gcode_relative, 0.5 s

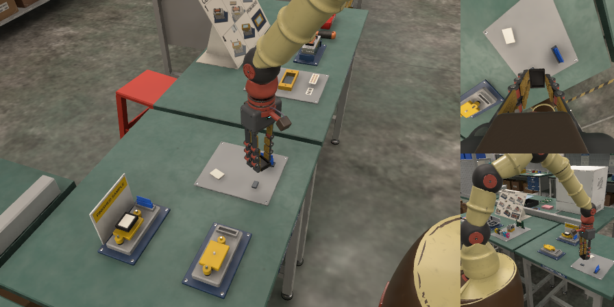R 590 -155 97, 0 -1 -100, -33 -94 0, 35. Camera 234 501 792, 42 -61 -67, -84 -53 -4

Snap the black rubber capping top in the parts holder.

G91 G1 X-9.4 Y79.3 Z27.7 A0.2 B0.0 C-17.6 S25.3
